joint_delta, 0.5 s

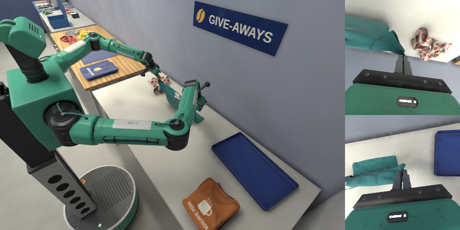R joints 86 42 -91 83 -112 66 -135, 771 -277 226, 45 0 -89, 0 -100 0, 4. L joints 97 31 -108 86 71 -62 -117, 753 167 228, 46 2 -89, -1 100 1, 2. Torso joints 707. Base. Camera 112 -840 950, 44 58 -69, 79 -61 0

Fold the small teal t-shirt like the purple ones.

R449554475609442476577502 L468530465598432512598498 B500500500
